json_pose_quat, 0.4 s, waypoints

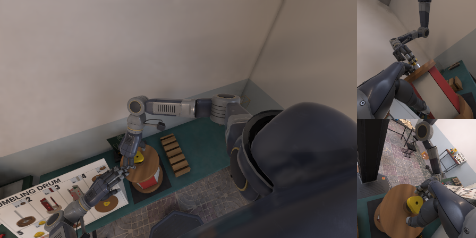R 409 -48 277, 0 -1 -100, -52 86 -1, 70, tips 15 5 124, 24 89 126, 6 90 125, -10 40 66, -21 39 59. L 386 58 194, 14 -79 -60, -10 59 -80, 96, tips 15 12 123, 21 -105 124, 4 -106 125, -12 -107 122, -28 -104 102. Base. Camera 94 -43 887, 50 -34 -79, -56 -83 0
{"right": {"position": [0.409, -0.048, 0.277], "rotation": [0.001, 0.269, -0.963, 0.004], "gripper": 0.070, "thumb": [0.015, 0.005, 0.124], "index": [0.024, 0.089, 0.126], "middle": [0.006, 0.090, 0.125], "ring": [-0.010, 0.040, 0.066], "little": [-0.021, 0.039, 0.059]}, "left": {"position": [0.386, 0.058, 0.194], "rotation": [0.042, -0.075, 0.890, -0.448], "gripper": 0.096, "thumb": [0.015, 0.012, 0.123], "index": [0.021, -0.105, 0.124], "middle": [0.004, -0.106, 0.125], "ring": [-0.012, -0.107, 0.122], "little": [-0.028, -0.104, 0.102]}, "base": [0.000, 0.000, 0.000]}

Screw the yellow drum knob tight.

{"right": {"position": [0.410, -0.048, 0.278], "rotation": [0.002, 0.625, -0.780, 0.001], "index": [0.024, 0.090, 0.126], "middle": [0.006, 0.089, 0.125], "ring": [-0.010, 0.040, 0.065]}, "left": {"position": [0.385, 0.058, 0.187], "rotation": [0.038, -0.078, 0.895, -0.438], "gripper": 0.088, "index": [0.020, -0.090, 0.128], "middle": [0.004, -0.098, 0.126]}}
